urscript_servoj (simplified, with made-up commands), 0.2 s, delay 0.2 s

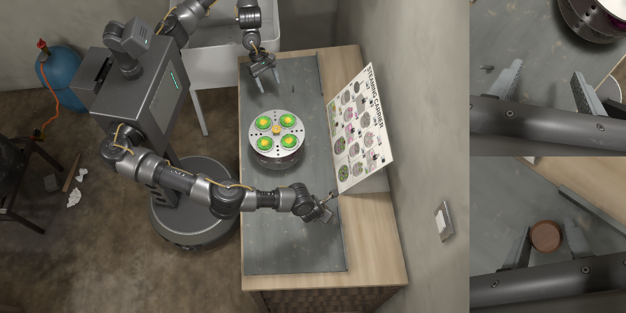R joints 84 13 -112 42 -46 24 -112, 731 -168 38, 20 37 -91, 88 -48 0, 45. L joints 106 65 -114 140 -52 -16 -65, 426 277 161, 36 -34 -87, -69 -72 0, 68. Torso joints 731. Camera 744 -729 1506, -24 43 -87, 96 26 -14
right: servoj([1.4713, 0.2347, -1.9600, 0.7252, -0.8005, 0.4274, -1.9517])
right: rq_move(152)
left: servoj([1.8563, 1.1405, -1.9859, 2.4470, -0.9115, -0.2877, -1.1338])
left: rq_move(98)
set_torso([0.731])

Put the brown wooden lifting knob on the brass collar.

right: servoj([1.5035, 0.2466, -1.9640, 0.7712, -0.8181, 0.4412, -1.9747])
right: rq_move(177)
left: servoj([1.8566, 1.1418, -1.9859, 2.4486, -0.9117, -0.2883, -1.1336])
